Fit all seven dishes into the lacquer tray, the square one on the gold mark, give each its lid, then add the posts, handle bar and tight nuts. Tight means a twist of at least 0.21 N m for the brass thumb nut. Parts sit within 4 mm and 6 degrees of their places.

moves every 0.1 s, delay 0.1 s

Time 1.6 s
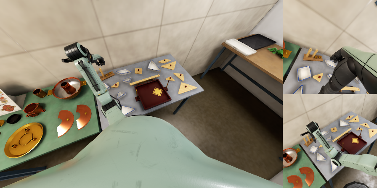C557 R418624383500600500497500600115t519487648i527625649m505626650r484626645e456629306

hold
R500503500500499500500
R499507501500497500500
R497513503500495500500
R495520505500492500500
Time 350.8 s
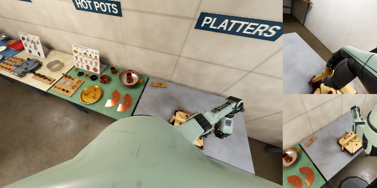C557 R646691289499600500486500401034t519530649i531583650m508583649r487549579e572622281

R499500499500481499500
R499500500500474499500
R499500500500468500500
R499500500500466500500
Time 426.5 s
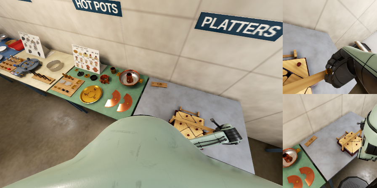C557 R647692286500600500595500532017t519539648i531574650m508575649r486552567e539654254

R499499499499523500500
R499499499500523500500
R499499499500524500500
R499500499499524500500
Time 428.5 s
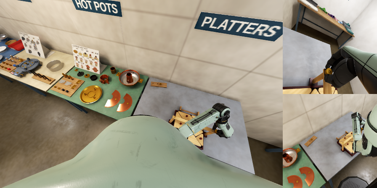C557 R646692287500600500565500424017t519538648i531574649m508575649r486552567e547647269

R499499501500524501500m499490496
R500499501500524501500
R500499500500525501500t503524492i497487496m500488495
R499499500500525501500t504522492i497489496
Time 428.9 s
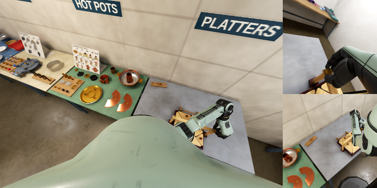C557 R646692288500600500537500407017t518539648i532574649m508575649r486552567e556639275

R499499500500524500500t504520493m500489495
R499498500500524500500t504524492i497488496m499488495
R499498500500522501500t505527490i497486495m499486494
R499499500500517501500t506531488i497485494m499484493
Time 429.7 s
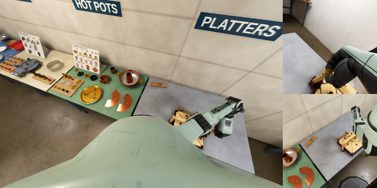C557 R646692288500600500484500401017t516539648i531573649m508575649r486552567e572622282

hold
Rt508524492i498489497m500488495
Rt508517495i498493498m500491496
Rt507513496i498495498m500493497
Rt506510498i498496499m499494498
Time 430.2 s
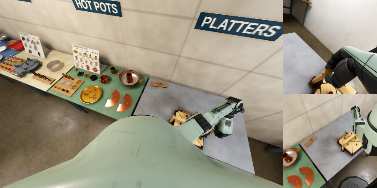C557 R646692288500600500484500401017t518538648i531574649m508575649r486552567e572622281

Rt505508498i499496499m500495498
Rt505506498i499497499m500496498
Rt505505499i499497499m500497499
Rt502503500i499499500m500498500
Rt499501500i500499500m499500500
Rt499500500i500501500m500501500
hold
Rt500499500m500501500
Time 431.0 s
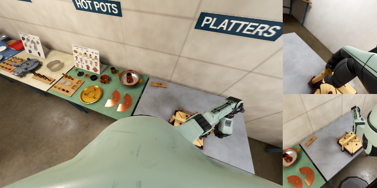C557 R646692288500600500484500401022t519536648i531577650m508577650r486552567e572622281

Rt500498500i500501500m500502500
Rt500494500i500505500m500505500r500499501
Ri499506500m500505500r500498506
Rt501496500r500497509
Ri500501500r500498509
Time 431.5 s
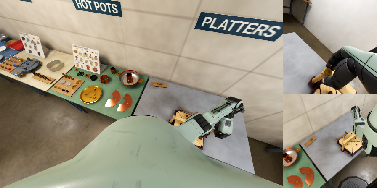C557 R646692288500600500484500401033t518530649i531582650m508582650r486550571e572622281

Rr500499506
Rr500500504
hold
hold
R500500499500496500500
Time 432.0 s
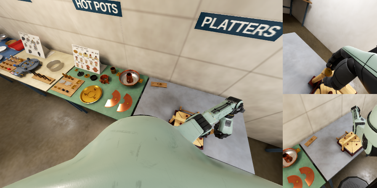C557 R646692288500600500484500401034t519530648i531583650m508582650r486549579e572622281

R500500498500491500500
R499500498500486500500
R500500499500480500500
R499501500500473500500
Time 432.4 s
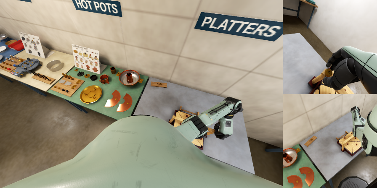C557 R646692288499600500496500400034t519530648i531583650m508582650r486549579e568627280

R499501501500468499500
R499500501500466499500
R500500500500465499500
R500500500500465500500
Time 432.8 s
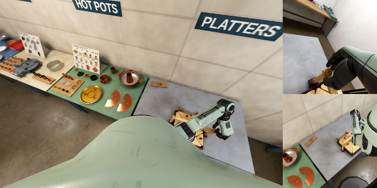C557 R646692287499600500541501409034t519530648i531583650m508582650r486549579e556640274

R500500500500464500500
R500500500500464499500
R499501499501465499500
R499501499501465499500
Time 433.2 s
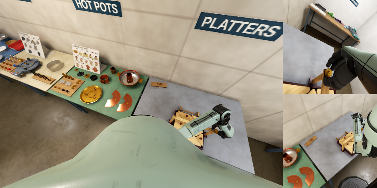C557 R646692286499600499582500443034t519530648i531583650m508582650r486549579e544649266

R500500499501466499500
R500500500501467500500
R500500500501467500500
R500501500501467500500
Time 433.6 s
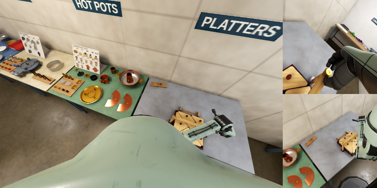C557 R647692286500600499600500492034t519530648i531583650m508582650r486549579e538653259

R500501500501468500500
R500501500501468500500
R500501500501468501500
R500500500501467501500
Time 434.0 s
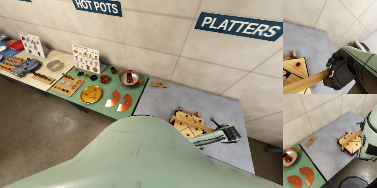C557 R648692286501600499591500541034t519530648i531583650m508582650r486549579e539653254

R501500501501466501500
R501500500501466501500
R501500500501471501500
R500499500501478501500
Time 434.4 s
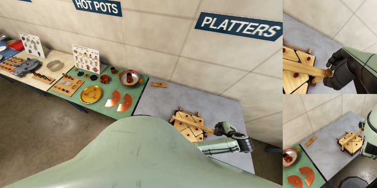C557 R648692287501600499559501580034t519530648i531583650m508582650r486549579e548649251

R499499499501485501500
R499499498501491501500
hold
R499500499500499500500
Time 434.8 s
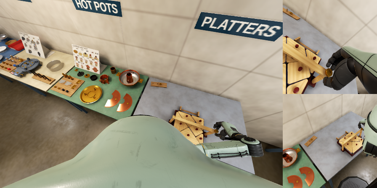C557 R649692287501600500538500592034t519530648i531583650m508582650r486549579e555645250

R499500500
hold
Rt500502500i500498500m500497500
Rt500504500i500495500m500495500
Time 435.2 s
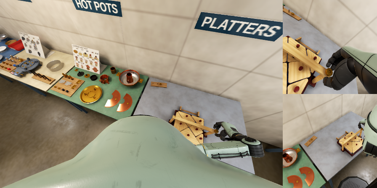C557 R648692286501600500536500593034t519530648i531582650m508582650r486549579e555645250

Rt500504500i500495500m500495500
Rt500504500i500495500m500495500
Rt500504500i500495500m500499500
Rt500504500i500495500
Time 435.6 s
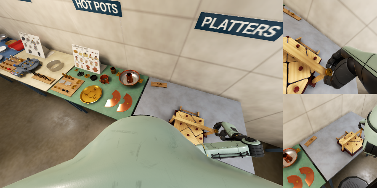C557 R648692287500600500537500593024t520534648i531577650m508578650r486549579e555645250

Rt500504500i500499500
Rt501508498i499495498m500494498r500500499
Rt502520493i498489496m499487495r500500497
Rt503531487i497482493m499482492r500500496
Rt503531487m499482492
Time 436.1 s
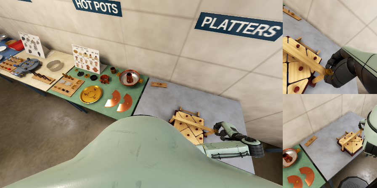C557 R648692287500600500537500593018t520538648i531574650m508577650r486549577e555645250

Rt503531487m499482492r500500497
Rr500500497
Rt503530488i497484495r500500497
Rm500481492r500501497
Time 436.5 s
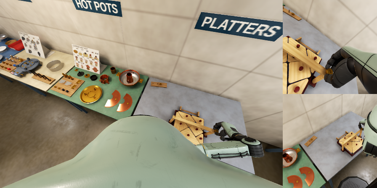C557 R648692287500600500536500593016t520539648i531573649m507576650r487549573e555645250

hold
Rr500501497
hold
Rr500501497
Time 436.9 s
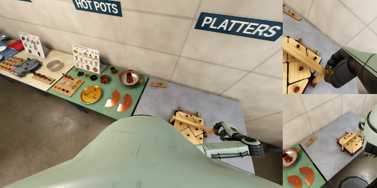C557 R648692287500600500536500593016t520539648i531572650m508576650r486550570e555645250

R501499499500501500500
R501499499500504500500
R501500499500509500500
R501500499500514500500
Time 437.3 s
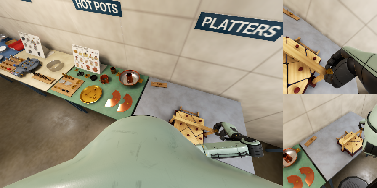C557 R648692286500600500539500592016t520539648i532572650m508576650r486551568e554646250

R501500499499517500500
R501500499499518500500
R501500499500518500500
R502500498500519500500
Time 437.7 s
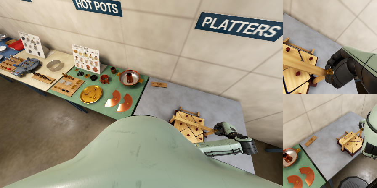C557 R648692286500600500561500579016t516539648i532570649m508578650r486551568e549649250

R502500498499519500500t509531488i497488495r500501500
R502500498499519500500
R502500497499519500500t512531488m498477490
R502501496499519500500
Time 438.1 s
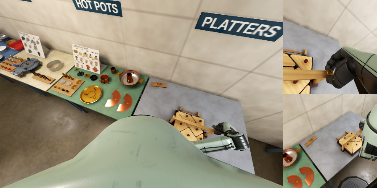C557 R648692286500600501579499561016t512539647i531569649m509579651r486552568e543652252

R502500497499518500500t514531487
R501500497499515500500
R501500497499511500500t516531487
hold
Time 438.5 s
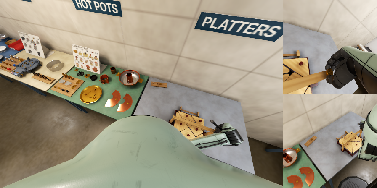C557 R647692286500600501591499542015t512540647i532570649m509578650r486552568e539653253

Rt518531487
hold
Rt519532487i496488495
Rt519528490i496489496m498482492
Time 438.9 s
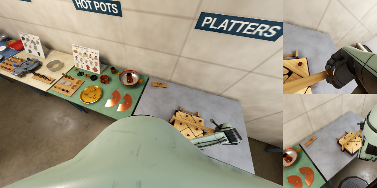C557 R647692286500600500592500540015t513539647i532570649m509577650r486552568e539654253

Rt518521493i497493497m498485494r500500499
Rt514515496i498495498m498488495
Rt499508498i499497499m499490496
Rt492499500i499500500m500492497
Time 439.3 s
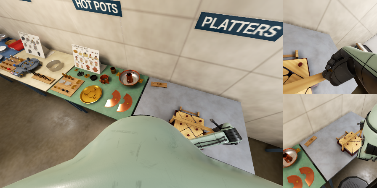C557 R647692286500600500592500540008t531546646i530569648m508576650r486552567e539654253

Rt491498501i500501501m500493498
Rt491498501i500501501
Rt494499500m500496498
Rt499501499i500499499m500499499
Rt501501499i500499499m500501500
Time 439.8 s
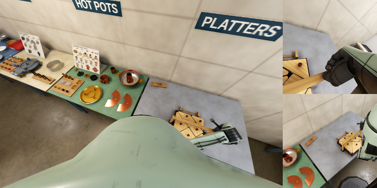C557 R647692286500600500592500539013t529542647i531571650m508577650r486552567e539654253

Ri500500499
Rt499500500
Rt499499500i499500499m500501499
Rt498496500i499503499m500504499
Rt494490501i499509500m500506499r500498505
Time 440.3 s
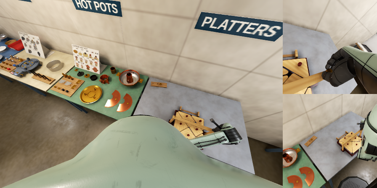C557 R647692286500600500592500539015t532542647i531573649m508579650r486552567e539654253

Rt489487502i499510501m500504500r500497507
Rt489489502i499508501m500501500r500497508
Rt494496501i500502501r500499507
R499500501m500499500r500500506
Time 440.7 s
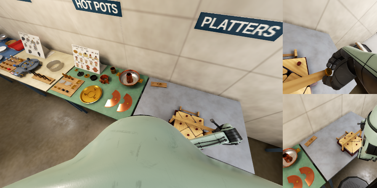C557 R647692286500600500592500539035t522530648i530584650m508584650r487548574e539654254

Ri501498500
hold
hold
R500495499
